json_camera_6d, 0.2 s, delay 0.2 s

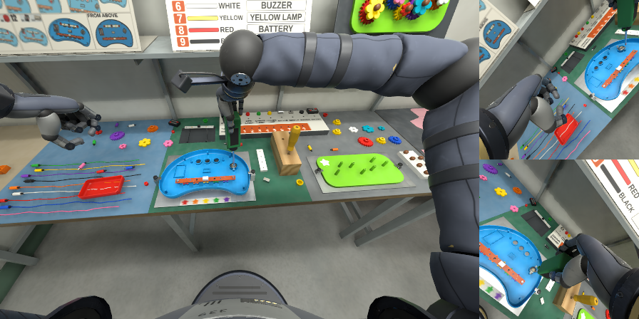R -32 -103 470, 4 65 76, -29 -72 63, 35, tips 15 21 124, 20 71 125, 4 71 126, -12 71 121, -28 67 109. L -360 -45 392, 0 66 75, -25 73 -64, 7, tips 17 -31 106, 18 -63 108, 7 -43 74, -10 -41 66, -22 -39 59. Base. Head 0 49. Camera 534, 0 -66 -75
{"right": {"position": [-0.032, -0.103, 0.470], "rotation": [-0.957, 0.245, -0.155, -0.286, -0.722, 0.630], "gripper": 0.035, "thumb": [0.015, 0.021, 0.124], "index": [0.020, 0.071, 0.125], "middle": [0.004, 0.071, 0.126], "ring": [-0.012, 0.071, 0.121], "little": [-0.028, 0.067, 0.109]}, "left": {"position": [-0.360, -0.045, 0.392], "rotation": [0.969, 0.188, -0.162, -0.248, 0.727, -0.640], "gripper": 0.007, "thumb": [0.017, -0.031, 0.106], "index": [0.018, -0.063, 0.108], "middle": [0.007, -0.043, 0.074], "ring": [-0.010, -0.041, 0.066], "little": [-0.022, -0.039, 0.059]}, "base": [0.000, 0.000, 0.000], "head": [0.000, 0.851]}

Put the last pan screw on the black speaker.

{"right": {"position": [-0.033, -0.102, 0.472], "rotation": [-0.957, 0.245, -0.155, -0.287, -0.722, 0.630], "gripper": 0.020, "thumb": [0.016, 0.064, 0.106], "index": [0.020, 0.047, 0.118], "middle": [0.005, 0.058, 0.121], "ring": [-0.012, 0.064, 0.119], "little": [-0.027, 0.067, 0.109]}, "left": {"position": [-0.360, -0.045, 0.392], "rotation": [0.969, 0.188, -0.162, -0.249, 0.727, -0.640], "gripper": 0.007, "thumb": [0.017, -0.031, 0.106], "index": [0.018, -0.063, 0.108], "middle": [0.006, -0.043, 0.073], "ring": [-0.010, -0.041, 0.066], "little": [-0.021, -0.039, 0.059]}, "base": [0.000, 0.000, 0.000], "head": [0.002, 0.848]}
